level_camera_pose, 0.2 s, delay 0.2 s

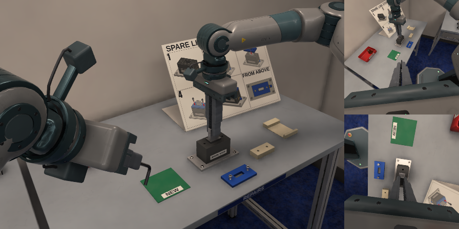R 92 489 765, 0 100 0, -53 0 85, 12. L -81 302 396, 30 71 64, 91 0 -42, 4. Base. Camera 586, -3 49 87, 100 5 0
R523622441500600500447500585012 L480576349530571564591500458004 B500500500

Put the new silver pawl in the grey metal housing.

R523625441500600500447500585000 L480576349530571564591500458000
